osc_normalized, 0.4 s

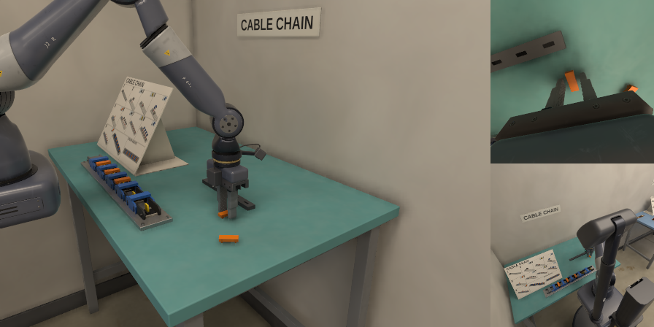R 505 -208 17, 0 0 -100, 1 -100 0, 31. Base. Camera 74 -864 414, 56 76 -33, 81 -59 1

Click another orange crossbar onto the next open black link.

[0.002, 0.000, 0.000, 0.000, 0.000, 0.000, 1.00, 0.000, 0.000, 0.000]
